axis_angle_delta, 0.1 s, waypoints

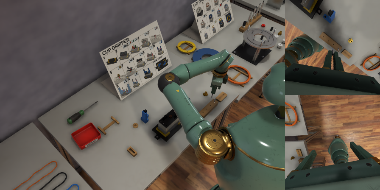R 330 -360 232, -1 0 -100, -77 -64 0, 110. L 451 20 159, 0 1 -100, 83 -56 -1, 8. Base. Camera -325 598 1184, 62 -17 -76, -26 -97 0

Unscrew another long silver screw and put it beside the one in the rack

right position: 0.0 0.1 0.0
left position: 0.3 -0.8 -1.8; rotation: -0.28 -0.15 0.95 2.1; gripper: 0.1
base: 0.0 0.0 0.0
